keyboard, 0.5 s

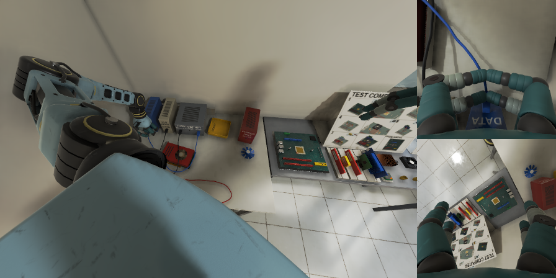R 456 263 204, 0 100 0, -77 0 64, 112, tips 19 -66 131, 19 66 131, -19 66 131, -19 -66 131. L -338 649 426, -2 97 -25, -100 0 9, 0, tips 19 5 107, 19 -5 107, -19 -6 107, -19 7 107. Base. Head 40 58. Camera 689, 0 85 53, 100 0 0

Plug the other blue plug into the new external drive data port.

R> w1 L> a1 s6 thumb 0 5 4 index 0 -6 5 middle 0 -6 5 ring 0 4 5
